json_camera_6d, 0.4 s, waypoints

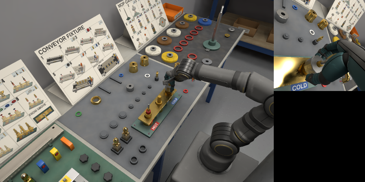R 154 -23 971, 1 70 71, -20 -70 69, 43, tips 14 11 104, 21 67 106, 5 67 106. Base. Camera 779, -1 -69 -72
{"arm": {"position": [0.154, -0.023, 0.971], "rotation": [-0.979, 0.154, -0.134, -0.204, -0.698, 0.686], "gripper": 0.043, "thumb": [0.014, 0.011, 0.104], "index": [0.021, 0.067, 0.106], "middle": [0.005, 0.067, 0.106]}, "base": [0.000, 0.000, 0.000]}

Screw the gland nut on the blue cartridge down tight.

{"arm": {"position": [0.154, -0.024, 0.971], "rotation": [-0.270, 0.694, -0.667, -0.963, -0.192, 0.191], "gripper": 0.043, "thumb": [0.013, 0.012, 0.104], "index": [0.020, 0.067, 0.106], "middle": [0.005, 0.067, 0.106]}, "base": [0.000, 0.000, 0.000]}
